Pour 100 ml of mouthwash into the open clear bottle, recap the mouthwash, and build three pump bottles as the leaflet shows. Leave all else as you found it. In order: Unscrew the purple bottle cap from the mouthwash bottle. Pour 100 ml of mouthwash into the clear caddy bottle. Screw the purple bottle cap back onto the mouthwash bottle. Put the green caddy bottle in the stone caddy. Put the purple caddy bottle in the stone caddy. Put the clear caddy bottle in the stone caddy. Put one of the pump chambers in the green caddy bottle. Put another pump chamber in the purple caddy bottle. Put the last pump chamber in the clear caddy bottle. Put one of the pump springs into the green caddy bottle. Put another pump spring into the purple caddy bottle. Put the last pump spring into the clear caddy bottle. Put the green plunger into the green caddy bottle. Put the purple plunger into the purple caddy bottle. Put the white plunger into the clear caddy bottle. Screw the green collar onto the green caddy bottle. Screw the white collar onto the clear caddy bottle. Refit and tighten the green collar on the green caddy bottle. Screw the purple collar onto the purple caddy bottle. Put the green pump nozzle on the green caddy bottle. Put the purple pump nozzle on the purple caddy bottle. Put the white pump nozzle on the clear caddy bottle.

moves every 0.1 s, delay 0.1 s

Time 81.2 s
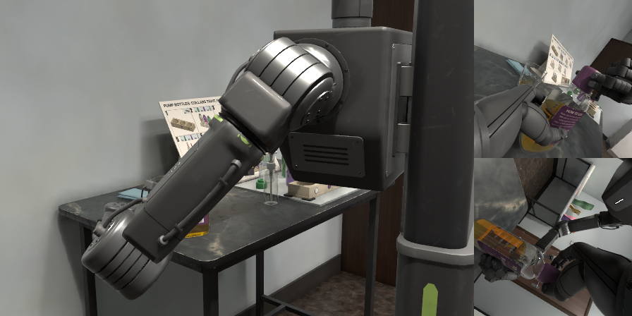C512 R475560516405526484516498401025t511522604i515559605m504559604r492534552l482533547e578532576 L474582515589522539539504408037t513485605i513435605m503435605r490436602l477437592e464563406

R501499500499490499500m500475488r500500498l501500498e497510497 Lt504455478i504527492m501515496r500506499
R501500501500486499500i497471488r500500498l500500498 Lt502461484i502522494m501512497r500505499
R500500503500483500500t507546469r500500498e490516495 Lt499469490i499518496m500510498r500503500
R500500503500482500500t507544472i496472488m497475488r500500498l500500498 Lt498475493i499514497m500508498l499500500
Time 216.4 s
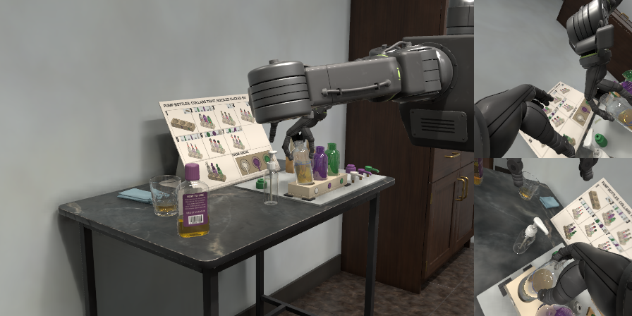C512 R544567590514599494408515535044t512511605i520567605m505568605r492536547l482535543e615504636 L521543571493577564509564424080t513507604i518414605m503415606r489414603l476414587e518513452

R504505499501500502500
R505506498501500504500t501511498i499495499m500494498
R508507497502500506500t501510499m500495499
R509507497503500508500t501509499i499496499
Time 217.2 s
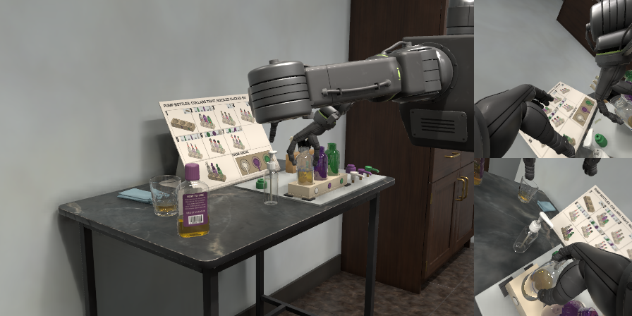C512 R547572589500600499407500536044t513511605i520567605m506567605r492536547l482535543e617508637 L521543571493577564509564424080t513507604i518414605m503415606r489414603l476414587e518513452

hold
R502502499t500514498m500493499
Rt500513498i499494499
Rt500511499i500495499m500494499
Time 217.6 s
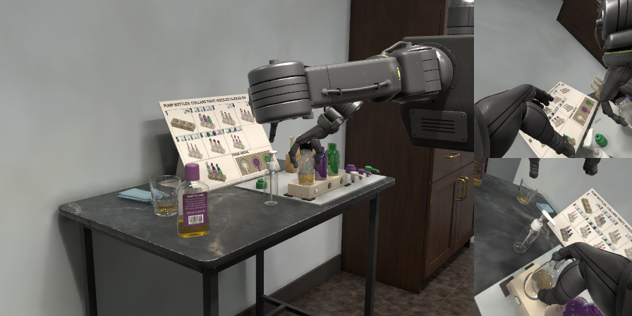C512 R548573589497600500407497536044t512511604i520566606m506568605r492536547l482535543e618510637 L521543571493577564509564424080t513507604i518414605m503415606r489414603l476414587e518513452

hold
Rt501510499i500496499m500495499
Rt500505500i499498500m500497500
Rt500501500i499500500m500499500
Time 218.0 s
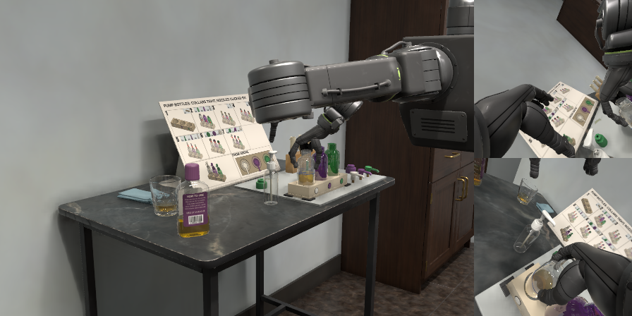C512 R548573589497600500407497536044t512510605i520567605m506568605r492536547l482535543e618510637 L521543571493577564509564424080t513507604i518414605m503415606r489414603l476414587e518513452

Rt500499500i500501500m500501500
Rt500499500i500502500m500502500
Rt500498500i500502500m500503500
Rt500497500i500503500m500503500
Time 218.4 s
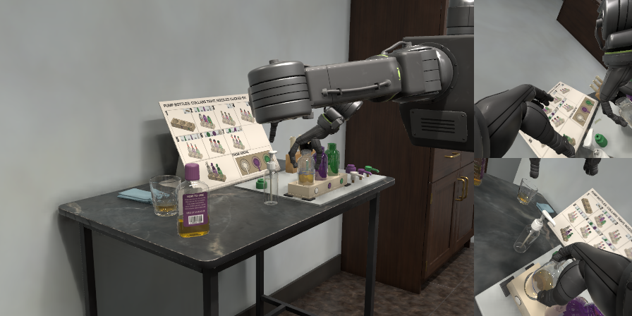C512 R548573589497600500407497536048t512508605i520569605m506570605r492536547l482535543e618510637 L521543571493577564509564424080t513507604i518414605m503415606r489414603l476414587e518513452

Rt500493500i500508500m500507500r500500501l500499501
Rr500497503l500498504
Rr500498505l500499504
Rt501499500r500499503
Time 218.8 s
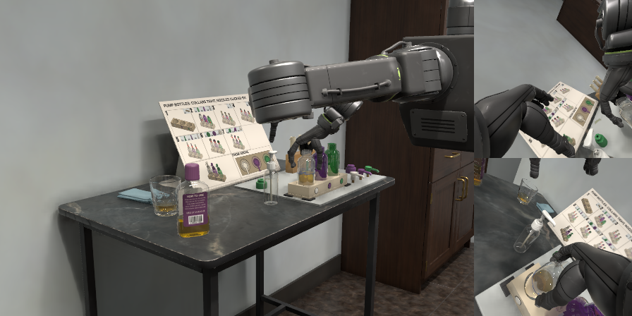C512 R548573589497600500407497536062t512502605i520576605m506576605r492534550l482533546e618510637 L521543571493577564509564424080t513507604i518414605m503415606r489414603l476414587e518513452

Rr500500502l500500501
Rr500500502l500500501
R501492500l500500501
R501477500l500500501e502483501
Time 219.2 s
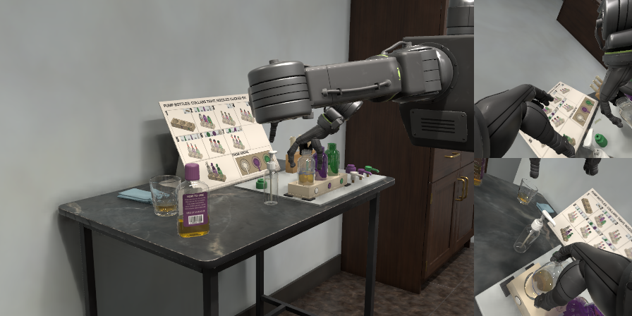C512 R548573589497600500407497536062t513502605i520576605m506577605r492534553l482533548e618509637 L521543571493577564509564424080t513507604i518414605m503415606r489414603l476414587e518513452

R501464507r500500502l500500501e507469503
R501457518501499500500l501500502
R501461535500497500500
R501472552500496499500
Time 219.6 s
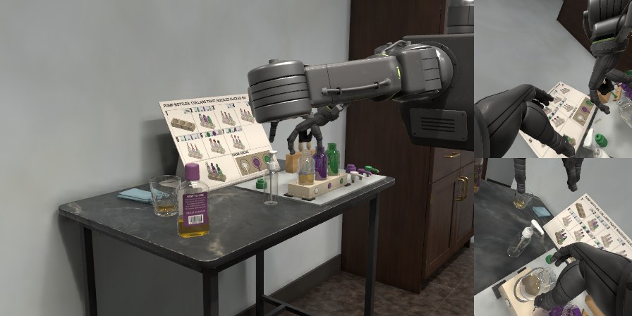C512 R548562593497600501406497535062t513502605i520577605m506577605r492534555l482533550e622500639 L521543571493577564510564424080t513507604i518414605m503415606r489414603l476414587e518513452

R501484565500495499500
R501492572500495499500
R501498574500495500500e537499509
R501502575500495500500e533499507
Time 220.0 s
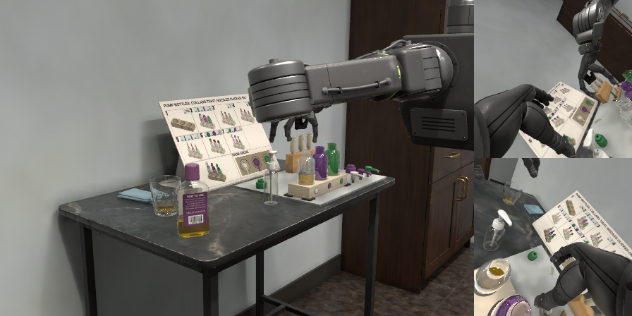C512 R547558615499600500404499529062t513502605i520577605m506577605r492534555l482533550e636498644 L521543571493577564509564424080t513507604i518414605m503415606r489414603l476414587e518513452

R501503575500495500500
R501504575501495500500
R501504575501495500500
R501505574501496500500
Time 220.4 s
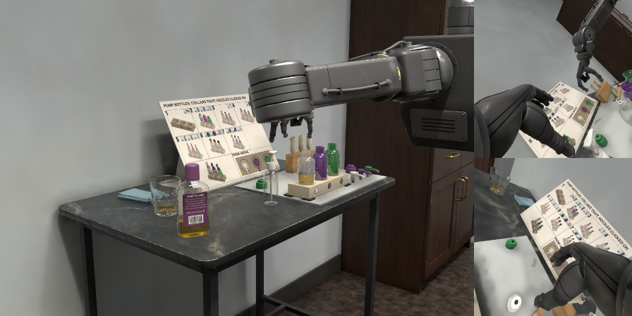C512 R547559639499600500403499524062t513502605i520577605m506577605r492534555l482533550e643499645 L521543571493577564509564424080t513507604i518414605m503415606r489414603l476414587e518513452

R501504568501496500500
R501503558501496500500
R502502542
R501501524
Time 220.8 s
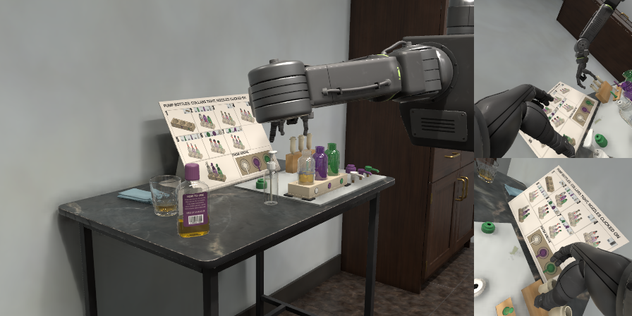C512 R546561659500600499402500520062t513502605i520577605m506577605r492534555l482533550e642503645 L521543571493577564509564424080t513507604i518414605m503415606r489414603l476414587e518513452

R501500510
hold
hold
hold
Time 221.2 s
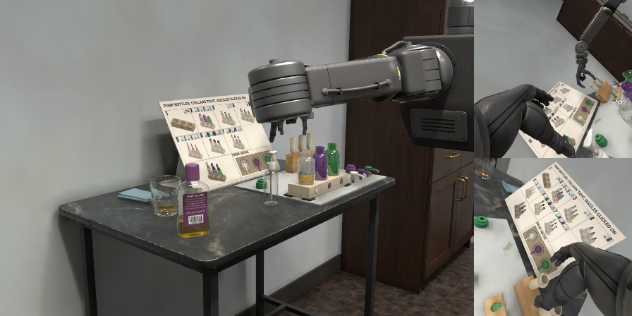C512 R546561662499600500402499519062t513502605i520577605m506577605r492534555l482533550e642503645 L521543571493577564509564424080t513507604i518414605m503415606r489414603l476414587e518513452

R501508499t500502500i500497500m500497500
R501515499t500508500i500491500m500492500
R501521499t500511500i500488500m500488500
R501520499t500511500i500495500m500493500
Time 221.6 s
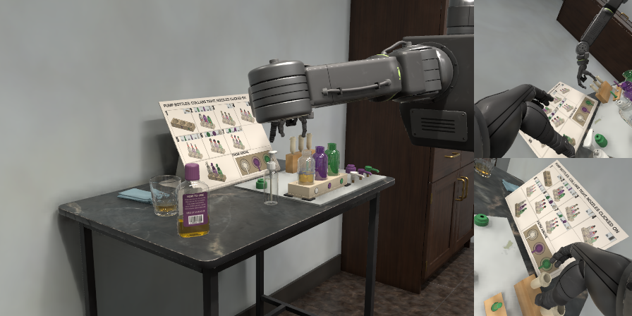C512 R546565662500600500402500519048t513508605i520569605m506569605r492534555l482533550e642505645 L521543571493577564509564424080t513507604i518414605m503415606r489414603l476414587e518513452

R501514499t500503500i500495500m500495500e496503499
Rt500503500m500497500
R501502500500500500500t500504499i500496500m500496499
Rt501523495i499488498m499488497r500500498l500500499
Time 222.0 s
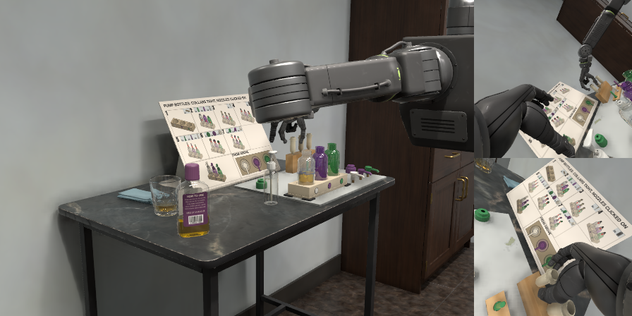C512 R546568661500600500402500519037t513514605i520564605m506564605r492534555l482533550e641506645 L521543571493577564509564424080t513507604i518414605m503415606r489414603l476414587e518513452

Rt500503500i500498500m500498500r499500500l500499500
Rt499496501i500503500m500503501
Rt499496502i501499501m500499502r500500501l500500501
Rt500502500i500496500
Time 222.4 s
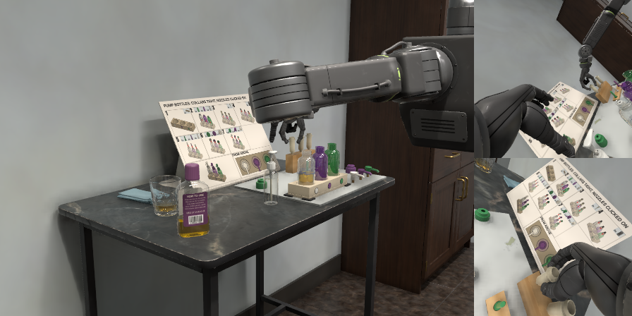C512 R546568662500600500402500519030t513518605i520561605m505561605r491534555l482533550e641506645 L521543571493577564509564424080t513507604i518414605m503415606r489414603l476414587e518513452

Rt500505500
Rt500505500i500495500m500495500
Rt500506499i500497500m500496499l500500499
Rt502523492i499489497m500488495r500500498l500500498
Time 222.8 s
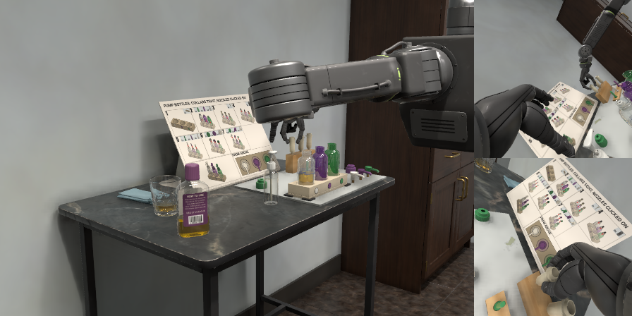C512 R546568662500600500402500519017t513525604i520555605m505554606r492534555l482533550e641506645 L521543571493577564509564424080t513507604i518414605m503415606r489414603l476414587e518513452

Rt500503499i500498499m500497499r500500501l500499500
Rt501512496i499492498m500493497r500500499l500500499
Rt503522490i498487495m499487494r500500498l501500498
Rt503526488i498486495m499486494
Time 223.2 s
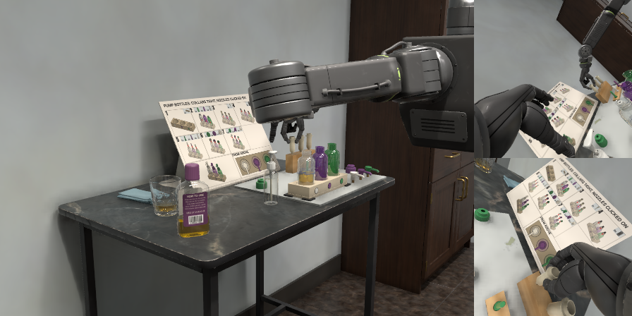C512 R546568662500600500402500519010t513529603i520552605m505551604r492534554l482533549e641506645 L521543571493577564509564424080t513507604i518414605m503415606r489414603l476414587e518513452

Rt503523490i498488496m499488495r500500498
Rt502520492i498490497m500490496r500500498l500500498
Rt502515495i498492498m500492497r500500498
Rt501510497i498494499m501494498r500500498l500500498
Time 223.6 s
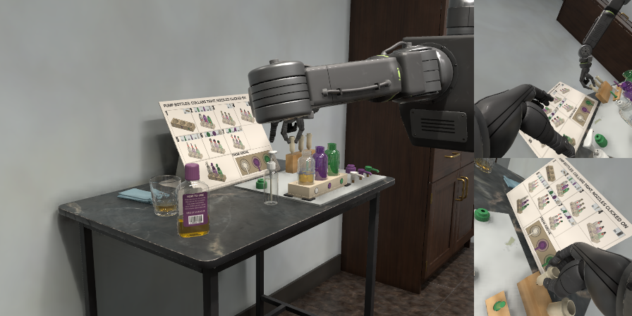C512 R546568662499600500402499519010t513529603i521552605m505551605r492534551l482533546e641506645 L521543571493577564509564424080t513507604i518414605m503415606r489414603l476414587e518513452

R501493499t500506498i498496499m500496499r500500498l500501498
R501480499t500504499i499497499m500497499r500500498
R501467499t500503499i499498499m500498499r500501498
R501458499t500502499i500499499m501499499r499501499l500501500
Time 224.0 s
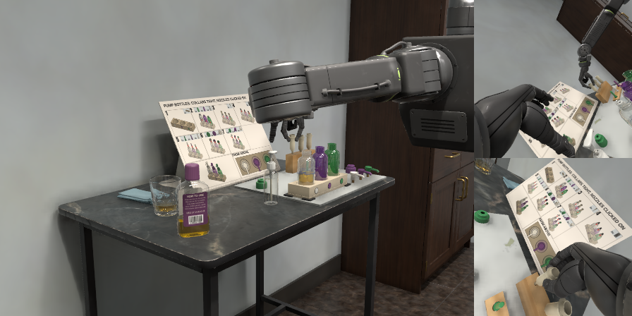C512 R546564662499600500402499519012t513527604i520552605m505552605r492534549l482534544e642504645 L521543571493577564509564424080t513507604i518414605m503415606r489414603l476414587e518513452

R505456492500498500500t500501500r499502501
R510456480500494500500i500499500m500499500r500501502l500500501
R518459466501489501500t500506499i500497500m500497500l500499502e524481500
R524462455501485501500t501512496i499495498m499495498l500500501
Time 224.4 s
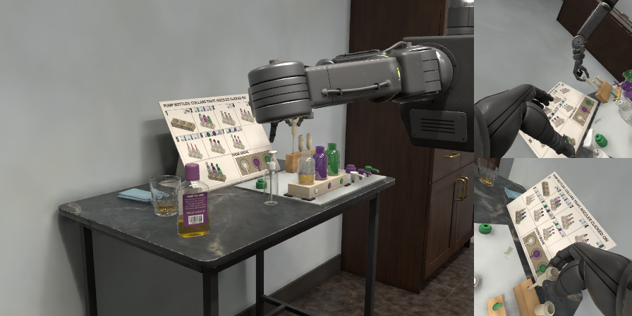C512 R549550657499600501401499514013t513527604i520553605m505552605r492535550l482534545e646498646 L521543571493577564509564424080t513507604i518414605m503415606r489414603l476414587e518513452

R528465448501483502500r500500498l500501499
R530467444501482501500t501508498i499496499m500495498
R531468443501481502500t500506499m500497499
R531469442501481501500t501509498i499494499m500495499r500501499l500500499
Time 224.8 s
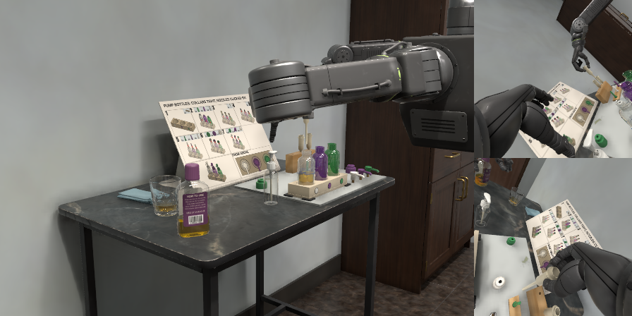C512 R558539640496600502400497495012t513528604i520552605m505551605r492535548l482535544e657495645 L521543571493577564509564424080t513507604i518414605m503415606r489414603l476414587e518513452

R531473442501481502500t501508498i499495499e524492496
R531481441501481502500t501506498i500497499m500497499
R528491447501483501500t500504499m500498499
R523502458501486501500t500503499i500498499r500499501l501499501
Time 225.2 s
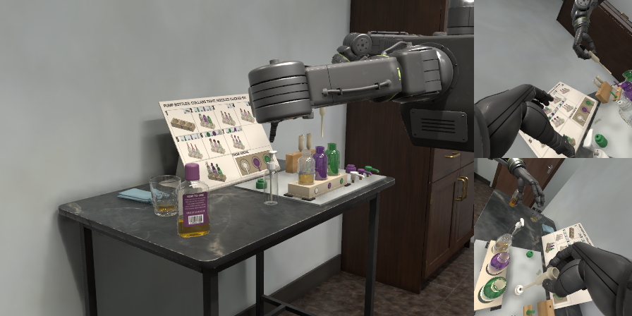C512 R567532622493600504403494475012t513527604i520552605m505551605r492536548l482535544e665493644 L521543571493577564509564424080t513507604i518414605m503415606r489414603l476414587e518513452

R515507473500491500500t500502500i500499500m500499500r500499502l501499502
R508507485r500499503
Rt500502500l500500502
Rr500499502l500500502
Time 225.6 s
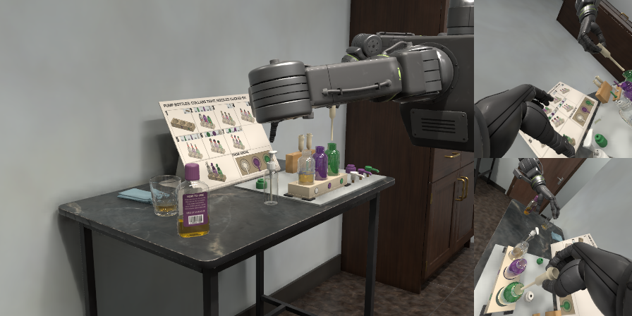C512 R571534616493600503405494468013t513526605i520553605m505552606r492535551l482534546e667494644 L521543571493577564509564424080t513507604i518414605m503415606r489414603l476414587e518513452

Rt500501499r500499502
R501499499500499500500m500499499l500499502
Rr500500502
hold
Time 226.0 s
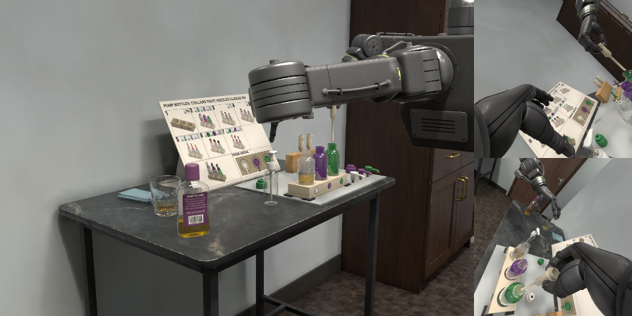C512 R571534615493600503406494467013t513526604i520552605m505551605r492534553l482533548e667494644 L521543571493577564509564424080t513507604i518414605m503415606r489414603l476414587e518513452

Ri499500500
R501501500
R502510500498500501500
R502521500497500502500
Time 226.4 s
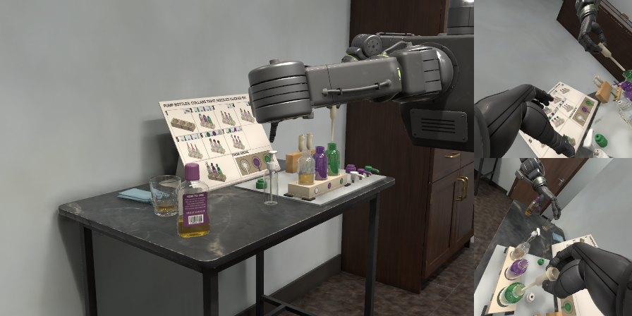C512 R571535616493600503406494467014t513526604i519553605m505551605r492534554l482533548e667494644 L521543571493577564509564424080t513507604i518414605m503415606r489414603l476414587e518513452

R502533500
R501540500t500501500
R501541499e497512502
R501537499
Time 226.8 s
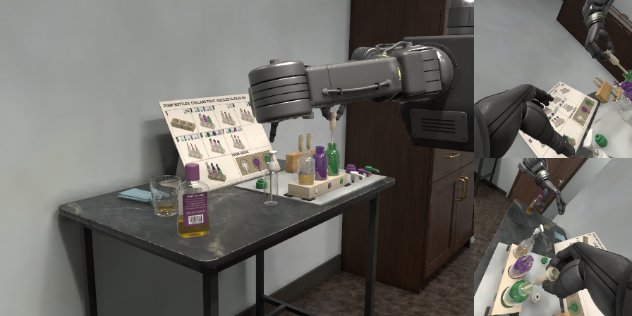C512 R571546616491600500406492467014t512526604i519553605m505551605r492534554l482533548e667499645 L521543571493577564509564424080t513507604i518414605m503415606r489414603l476414587e518513452

R502531499
R502526499
R501524499l500500501
R501524499
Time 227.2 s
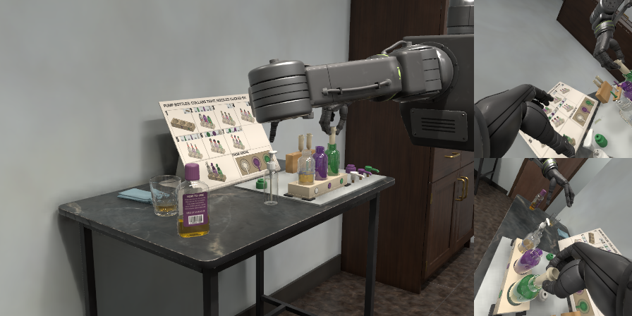C512 R571556616491600500406492467014t512526604i519553605m505551605r492534554l482533549e667502645 L521543571493577564509564424080t513507604i518414605m503415606r489414603l476414587e518513452

R501518499
hold
hold
hold
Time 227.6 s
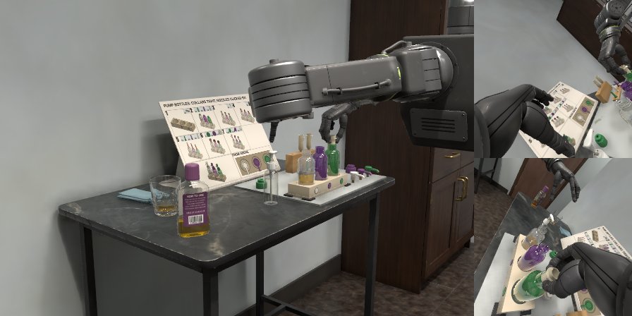C512 R571560616491600500406492467014t512526604i519553605m505551605r492534554l482533549e666504645 L521543571493577564509564424080t513507604i518414605m503415606r489414603l476414587e518513452

hold
hold
Rt500501500m501500500
Rt500499500i500501500m500501500
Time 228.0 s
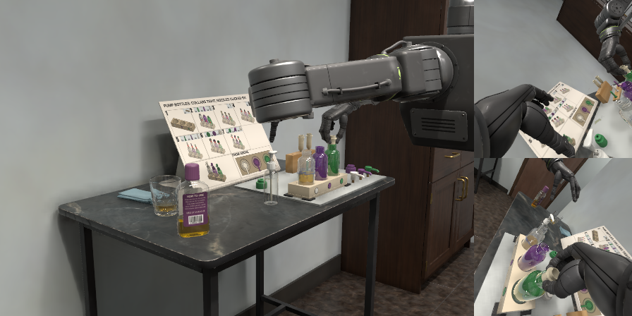C512 R571560616491600500406492467014t512526604i519553605m505552605r492534554l482533549e666504645 L521543571493577564509564424080t513507604i518414605m503415606r489414603l476414587e518513452

Rt500498500i500502500m500502500
Rt500497500i500503500m499502500
Rt500496500i500504500m500504500
Rt500492500i500508500m500509500r500500501
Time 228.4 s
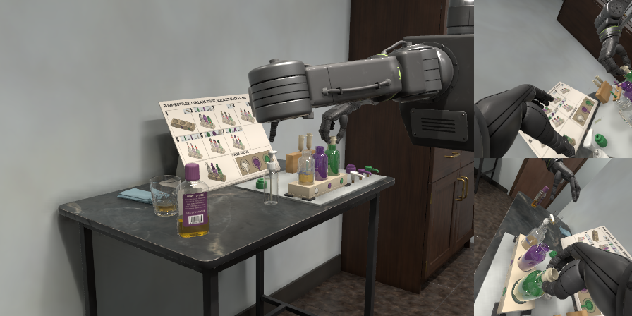C512 R571560616491600500406492467020t512523604i519556605m505554605r492534554l482533549e666504645 L521543571493577564509564424080t513507604i518414605m503415606r489414603l476414587e518513452

Rt500492500i500508500m500509500l500500501
Rm500507500
Rr500500501
hold
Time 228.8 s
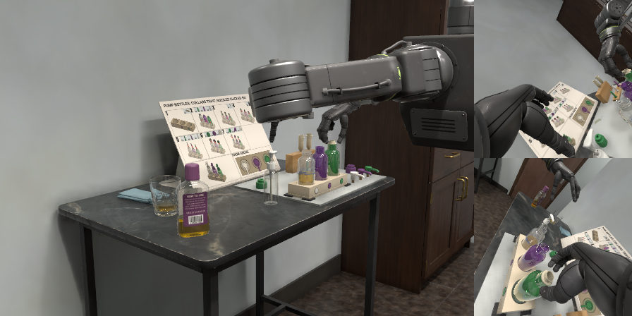C512 R571560616491600500406492467036t512515604i519563605m505563605r492534555l482533550e666504645 L521543571493577564509564424080t513507604i518414605m503415606r489414603l476414587e518513452

hold
hold
R500500500
R500501500
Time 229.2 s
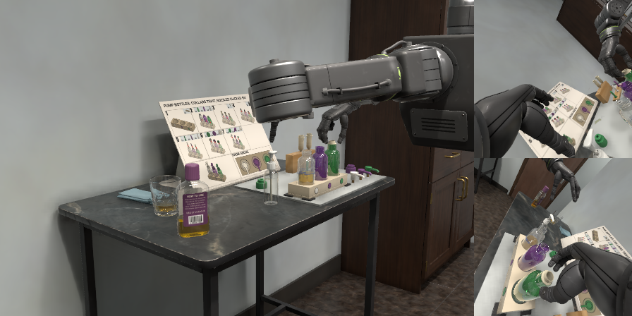C512 R571560616491600500406492467036t512515604i519564605m505564605r492534555l482533550e666504645 L521543571493577564509564424080t513507604i518414605m503415606r489414603l476414587e518513452

hold
R501499500
R500489504500501500500
R498479512
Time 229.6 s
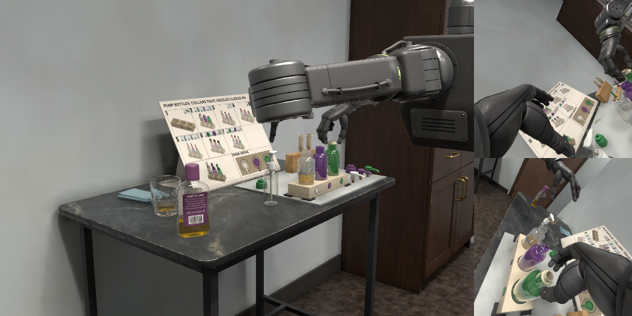C512 R571560616491600500406492467036t512515604i519564605m505564605r492534555l482533550e666504645 L521543571493577564509564424080t513507604i518414605m503415606r489414603l476414587e518513452

R492482530500503499500
R487492549500504498500
R483502562500506497500e485498502
R481506568500506497500
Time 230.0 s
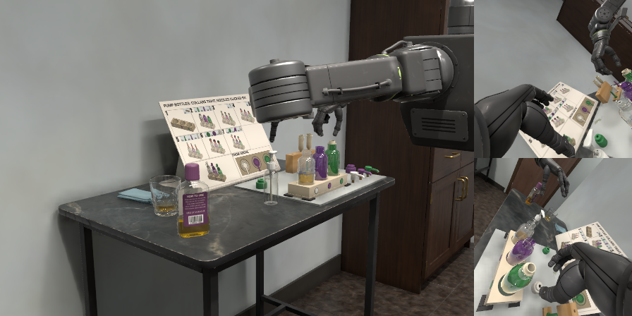C512 R567556629493600500404494471036t512515604i519564605m505564605r492534555l482533550e665503646 L521543571493577564509564424080t513507604i518414605m503415606r489414603l476414587e518513452

R481507571500507497500
R481507571500507497500
R481507571500507497500
R481508569500507497500
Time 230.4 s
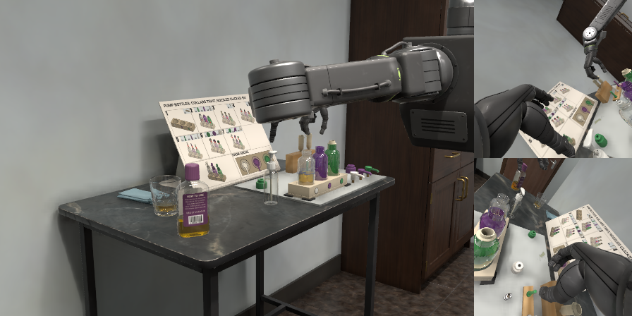C512 R560559651497600499402497478036t512515604i519564605m505564605r492534555l482533550e656505646 L521543571493577564509564424080t513507604i518414605m503415606r489414603l476414587e518513452

R483511562501506498500
R486515552501505498500e463511498
R491521535e472511497
R496525518
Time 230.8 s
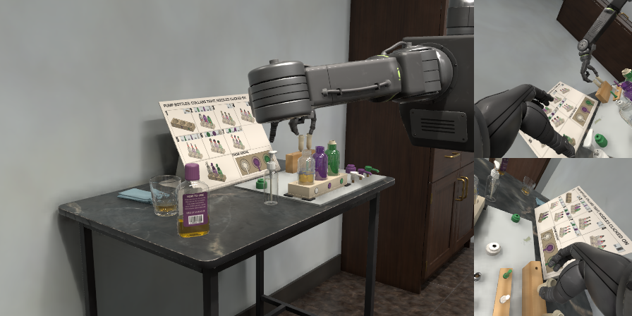C512 R555563669500600499401500483036t512515604i519564605m505564605r492534555l482533550e645508646 L521543571493577564509564424080t513507604i518414605m503415606r489414603l476414587e518513452

R499520507
hold
R501504500
hold
